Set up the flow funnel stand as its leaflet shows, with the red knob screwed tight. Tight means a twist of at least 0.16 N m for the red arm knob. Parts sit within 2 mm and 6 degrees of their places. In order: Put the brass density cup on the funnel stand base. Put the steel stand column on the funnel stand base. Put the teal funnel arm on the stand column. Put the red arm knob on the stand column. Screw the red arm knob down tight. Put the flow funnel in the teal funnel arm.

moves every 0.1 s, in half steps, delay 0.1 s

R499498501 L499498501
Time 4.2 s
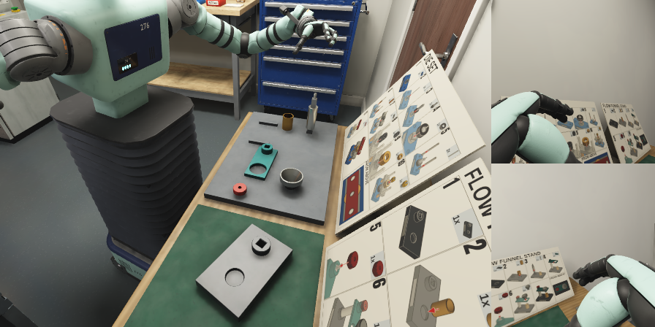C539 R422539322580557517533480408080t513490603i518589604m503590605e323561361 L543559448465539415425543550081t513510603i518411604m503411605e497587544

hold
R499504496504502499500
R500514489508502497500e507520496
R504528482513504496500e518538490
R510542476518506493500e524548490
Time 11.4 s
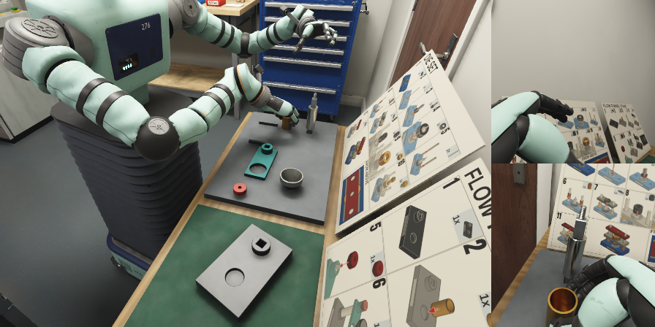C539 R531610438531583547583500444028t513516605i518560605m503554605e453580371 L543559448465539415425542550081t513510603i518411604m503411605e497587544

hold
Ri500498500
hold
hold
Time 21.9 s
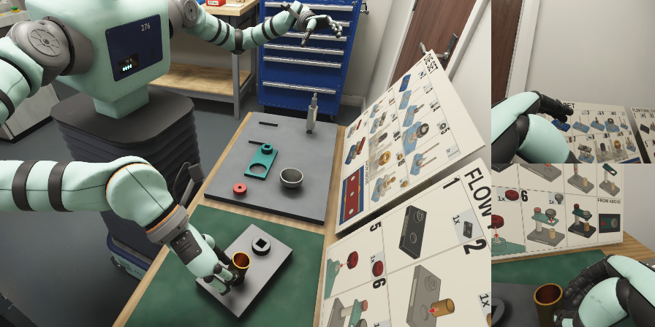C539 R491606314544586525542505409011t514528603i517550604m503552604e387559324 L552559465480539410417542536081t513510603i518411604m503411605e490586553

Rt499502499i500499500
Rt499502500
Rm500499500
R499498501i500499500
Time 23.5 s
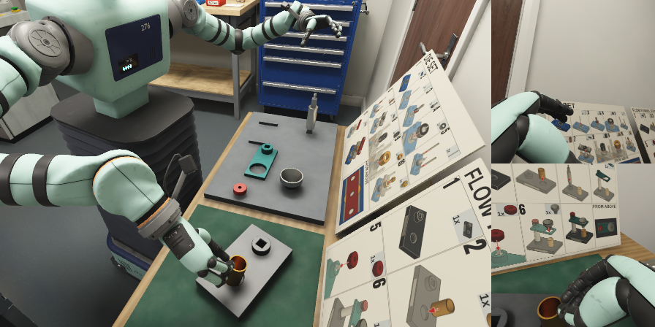C539 R490602314553580530542506409000t514534602i517546604m503547604e382557324 L552559465480539410417542536081t513510603i518411604m503411605e489586553

Ri500498501m500497501
R499498501t500503501i500495500m500495500
Rt500505500i500495500
Rt500505500
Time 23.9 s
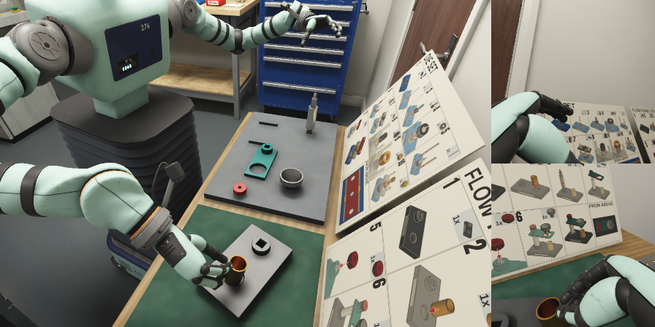C539 R490602313557575532542507409000t513533605i517545605m503544605e381557325 L552559465480539410417542536081t513510603i518411604m503411605e490586553

Rt500500499i501500500m500501500
Rt500492500i501508501m500509501
Rt500482500i500516501m500515500
Rt500478500i500521500m500523500
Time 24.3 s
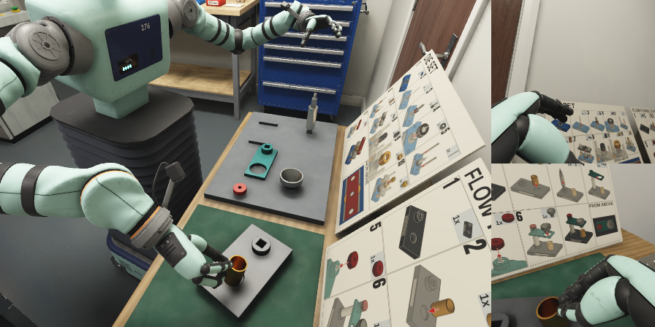C539 R490602313557575532541507409003t513531605i518547606m503547606e381557325 L552559465480539410417542536081t513510603i518411604m503411605e490586553

Ri499518499
Rm500512500
Ri500506499
Rt500498500
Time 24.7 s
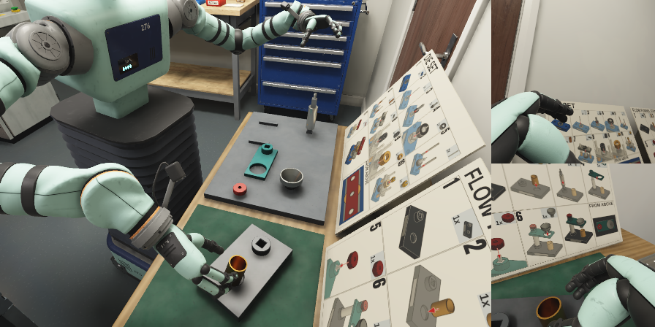C539 R490602313557575532541507409042t513512605i517567606m503567606e381557325 L552559465480539410417542536081t513510603i518411604m503411605e490586553

hold
hold
R500498503497500503500
R507506504492500514500
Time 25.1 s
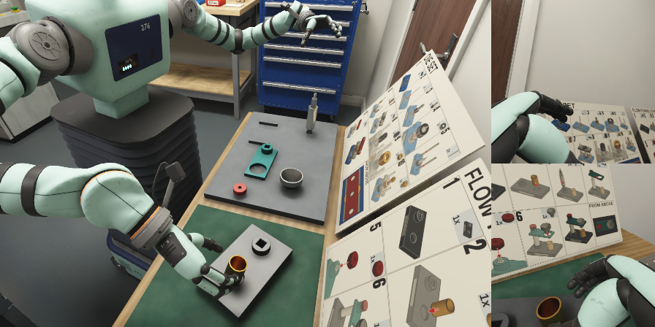C539 R490602313557576531541506409045t513510605i518568605m503568606e381558325 L552559465480539410417542536081t513510603i518411604m503411605e490586553

R513514507487500524500
R516516510485498527500
R516516510485498527500
R514514508487500521500
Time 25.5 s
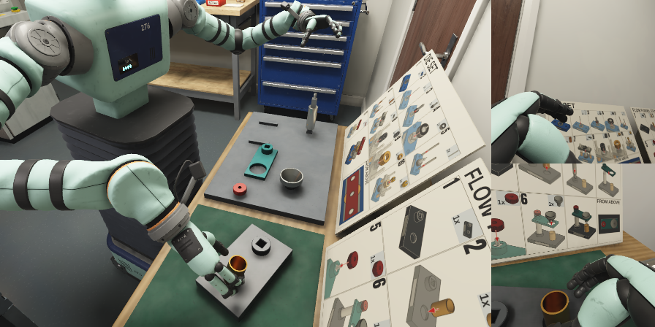C539 R493607314541588523541505409045t513510605i518568605m503568606e390560324 L552559465480539410417542536081t513510603i518411604m503411605e490586553

R510512507492500511500
R503506506496500504500
R499498501499500501500
hold
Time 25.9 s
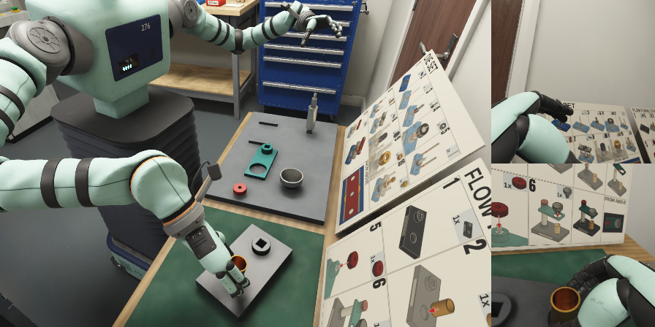C539 R494609315536591520541504409045t513510605i518568605m503568606e394561325 L552559465480539410417542536081t513510603i518411604m503411605e489586553

hold
R499498501t500505500i500496500m500496500
Rt500506500i500495500m500494500
Ri500495500
Rt500505500i500495500m500494500
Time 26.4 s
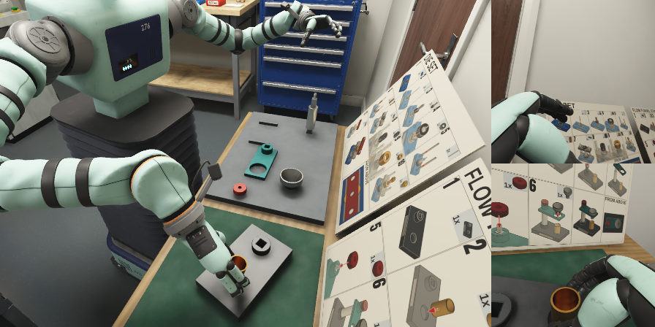C539 R494609315536591520541504409037t513514605i518565605m503564606e394561325 L552559465480539410417542536081t513510603i518411604m503411605e490586553

Rt500504500i500495500m500494500
Rt500504500i500495500m500494500
Rt500504500i500495500m500494500
Rt500500499i500495500m500500499
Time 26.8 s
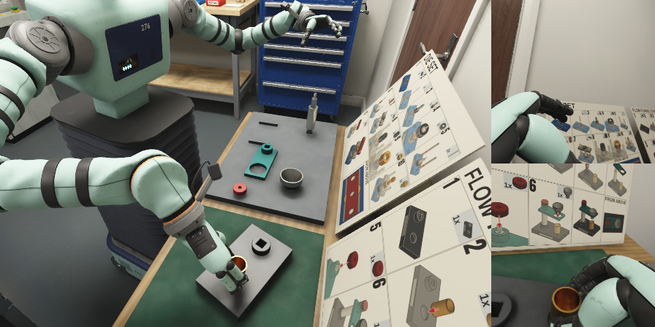C539 R494609315536591520541504409028t513518605i518559605m503558606e394561325 L552559465480539410417542536081t513510603i518411604m503411605e490586553

Rt500503499i500499500m500498499
Rt501508498i500497499m501497498
Ri500498499
Rt501507499
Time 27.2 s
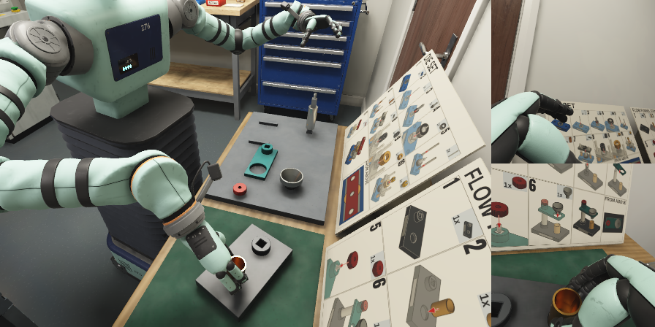C539 R494609315536591520541504409027t513518604i518558605m503557605e394561325 L552559465480539410417542536081t513510603i518411604m503411605e490586553

hold
hold
R497494500500500497500
hold
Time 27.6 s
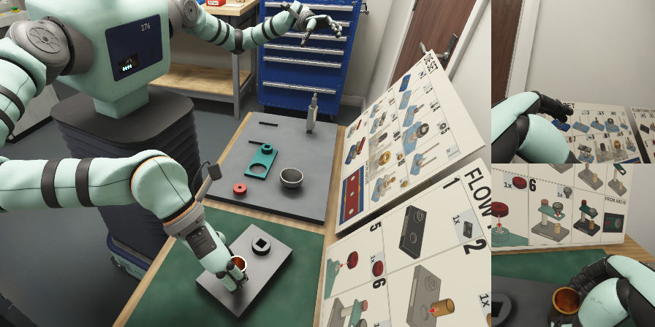C539 R494609315536591520541503409027t513518604i518558605m504557605e394561325 L552559465480539410417542536081t513510603i518411604m503411605e489586553

R496494501501500493500
R496494501501500490500
R493496501501500490500
R493498501501500487500
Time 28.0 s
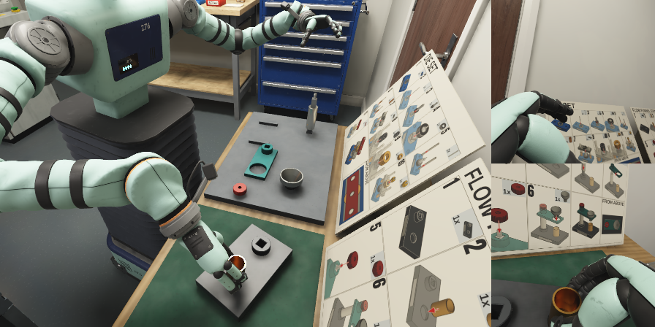C539 R494608315541589520541502409027t513518604i518558605m504557605e391561325 L552559465480539410417542537081t513510603i518411604m503411605e489586553

R494498500501500487500
R494498500501500490500
R496500501
R499502501
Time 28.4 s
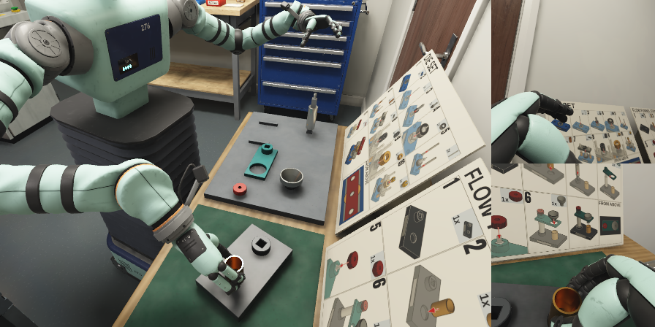C539 R493609315547585521541500409027t513518604i518558605m504557605e388562325 L552559465480539410417542536081t513510603i518411604m503411605e490586553

R499502501
R499502501
hold
hold
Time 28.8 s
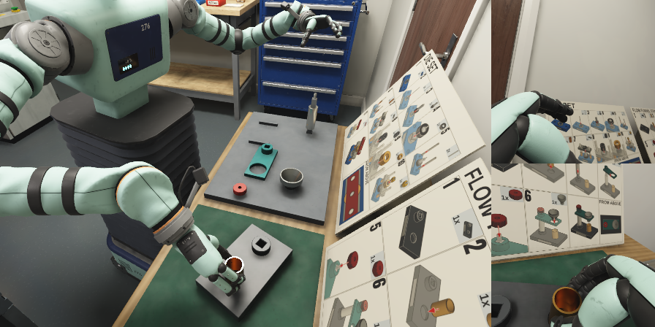C539 R493610315547585521541500409027t513518605i518559605m504558605e388563325 L552559465480539410417542536081t513510603i518411604m503411605e490586553

Rt500504500m500498500
R499496501t500501500i500499500m500499500
Rt500499500i500501500m500501500
Rt500499500i500502500m500501500
Rt500498500i500502500m500502500
Rt500498500i500503500m500503500
Rt500494500i500506500m500508500
Rt500494500i500507500m500509500
Ri500506500
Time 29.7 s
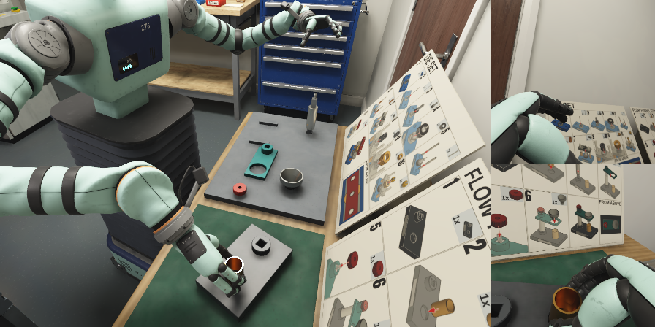C539 R493610315547585521541500409040t513513605i518565605m504565605e388563325 L552559465480539410417542536081t513510603i518411604m503411605e490586553

hold
hold
R490474496t500498500i499502500m500502500
R483452497t500497500i499502500
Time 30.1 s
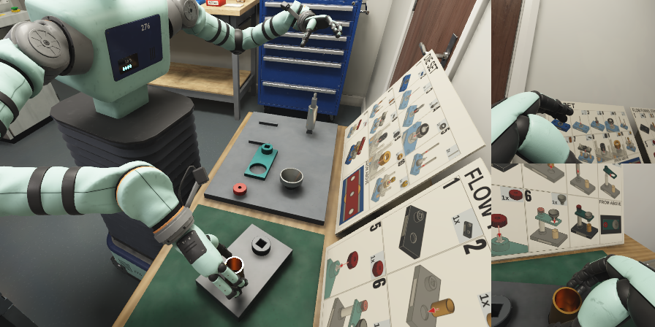C539 R493608315548585521541500409046t513510605i518568605m504569605e388562325 L552559465480539410417542537081t513510603i518411604m503411605e490586553

R489438517500498500500t500498500
R502436544500494500500
R519450569501492499500i500501500
R532466585501490499500
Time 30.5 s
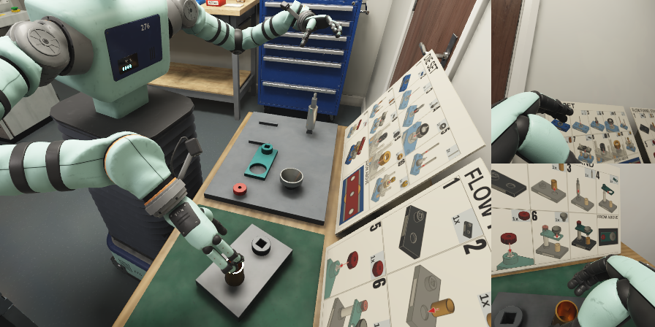C539 R493596324547585523544499410049t513508605i517570605m504570605e388556324 L551559465480539410417542536081t513510603i518411604m503411605e489586553

R537478593501488499500
R539484595501488499500e559518505
R539490595501488499500
R540492596501486499500
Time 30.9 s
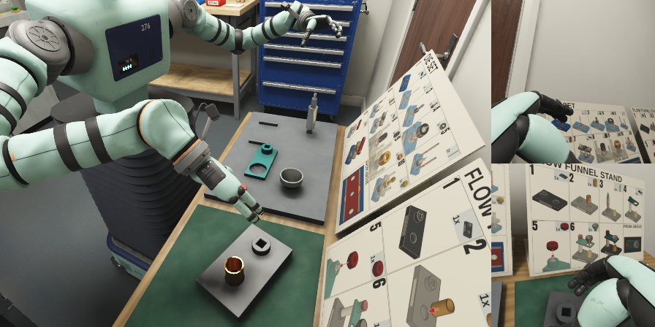C539 R502593344546585527552500414049t513508605i517570605m504570605e400561325 L552559465480539410417542536081t513510603i518411604m503411605e490586553

R541492595501486499500
R541492595501486499500
R541492595501486499500
R540494593501486499500
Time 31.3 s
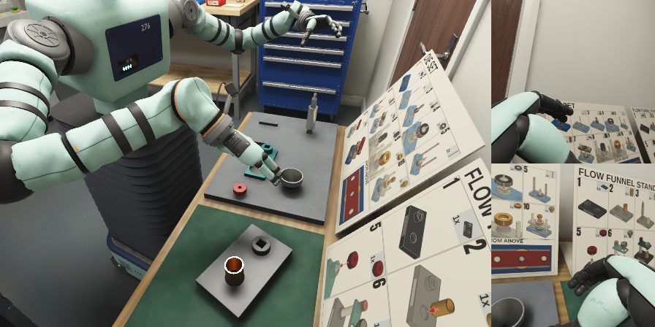C539 R512592365543584533560500420049t513508605i517570605m504570605e416566330 L552559465480539410417542536081t513510603i518411604m503411605e490586553

R540492593501486499500
R539492595501486499500e571508539
R540492593503486497500e568504542
R540494593503486497500
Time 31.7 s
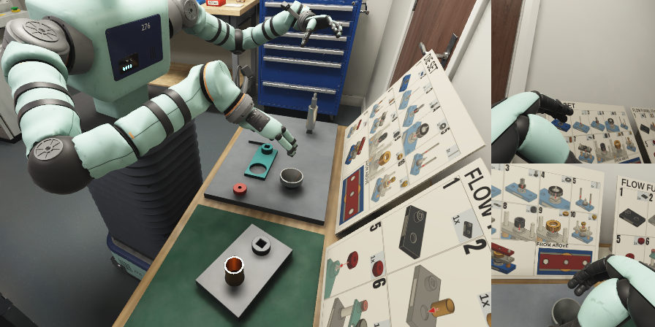C539 R521591386540583538568500427049t513508605i517570605m504570605e431568339 L552559465480539410417542536081t513510603i518411604m503411605e489586553

R540496593501486499500
R541496592501488499500
R541498589501488499500
R541502586503488497500
